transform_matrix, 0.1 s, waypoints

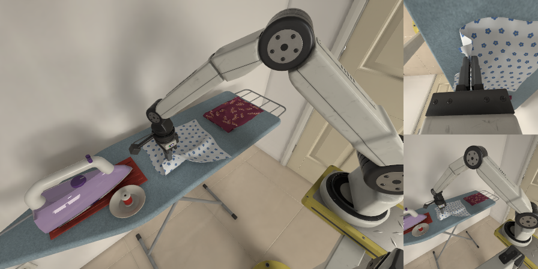R 568 242 954, -1 0 -100, 100 2 -1, 2. Camera 173 426 1452, 56 -47 -68, -65 -76 0
matrix: -0.023 1.000 -0.006 0.568 1.000 0.023 -0.004 0.242 -0.004 -0.006 -1.000 0.954; gripper: 0.002

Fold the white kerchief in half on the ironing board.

matrix: 0.132 0.991 -0.001 0.635 0.991 -0.132 0.003 0.244 0.003 -0.002 -1.000 0.957; gripper: 0.000
